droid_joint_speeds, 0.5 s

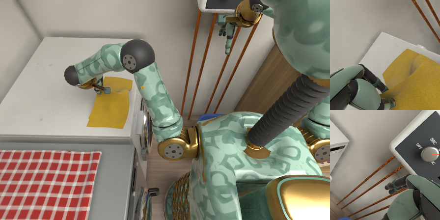R joints 148 3 75 68 114 86 -118, 395 18 1092, 0 0 -100, 100 0 0, 81, tips 13 -10 103, 18 89 104, 3 90 105. L joints 152 16 -67 100 -109 54 70, 320 462 918, 0 10 -99, -100 0 0, 0, tips 12 -30 104, 14 -43 104, 5 -38 53. Torso joints 573. Camera -115 217 1439, 56 -1 -83, 1 -100 2

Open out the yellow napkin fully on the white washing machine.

[0.00, -0.01, 0.00, -0.01, 0.00, 0.00, 0.00, 0.00, 0.000, 0.000, 0.000, 0.000, 0.000, 0.000, 0.000, 0.000, 0.000, 0.08, -0.42, -0.07, 0.17, -0.09, 0.21, 0.31, 1.00, 0.000, 0.000, 0.000, 0.000, 0.000, 0.000, 0.000, 0.000, 0.000, 0.000]
